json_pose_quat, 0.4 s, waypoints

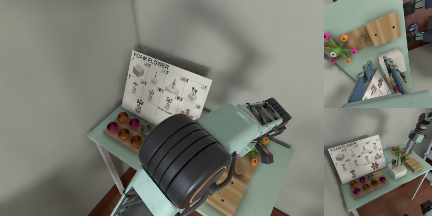R 525 -64 151, 3 29 -96, -99 13 0, 42. Base. Camera 84 -157 842, 53 43 -73, 58 -81 -6
{"arm": {"position": [0.525, -0.064, 0.151], "rotation": [0.111, -0.653, 0.742, 0.100], "gripper": 0.042}, "base": [0.000, 0.000, 0.000]}

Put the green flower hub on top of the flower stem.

{"arm": {"position": [0.626, -0.102, 0.141], "rotation": [0.046, -0.751, 0.657, 0.051], "gripper": 0.043}, "base": [0.000, 0.001, 0.000]}
